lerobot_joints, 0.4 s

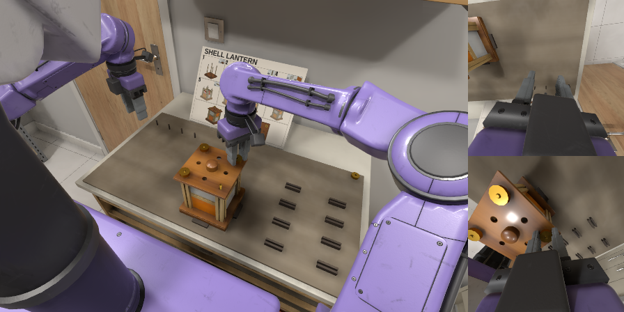R joints 133 12 64 92 -20 -92 36, 447 15 184, 0 0 -100, 84 -55 0, 25. L joints 108 69 95 103 -22 -143 -103, 461 345 217, 0 0 -100, 28 96 0, 44. Torso joints 724. Base. Camera 39 -136 626, 65 26 -71, 40 -92 3
{"right_j1.pos": 133.1, "right_j2.pos": 11.6, "right_j3.pos": 64.0, "right_j4.pos": 92.3, "right_j5.pos": -19.9, "right_j6.pos": -91.7, "right_j7.pos": 36.2, "right_grip.pos": 27, "left_j1.pos": 108.4, "left_j2.pos": 69.2, "left_j3.pos": 95.5, "left_j4.pos": 103.2, "left_j5.pos": -21.8, "left_j6.pos": -142.9, "left_j7.pos": -103.5, "left_grip.pos": 47, "t1.pos": 724.1, "forward.pos": 0.0, "left.pos": 0.0, "turn_left.pos": 0.0}

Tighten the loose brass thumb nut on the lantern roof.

{"right_j1.pos": 143.8, "right_j2.pos": 4.8, "right_j3.pos": 51.9, "right_j4.pos": 92.4, "right_j5.pos": -8.7, "right_j6.pos": -83.1, "right_j7.pos": 78.5, "right_grip.pos": 0, "left_j1.pos": 108.3, "left_j2.pos": 69.3, "left_j3.pos": 95.6, "left_j4.pos": 103.4, "left_j5.pos": -22.0, "left_j6.pos": -142.7, "left_j7.pos": -103.6, "left_grip.pos": 47, "t1.pos": 724.9, "forward.pos": 0.0, "left.pos": 0.0, "turn_left.pos": 0.0}
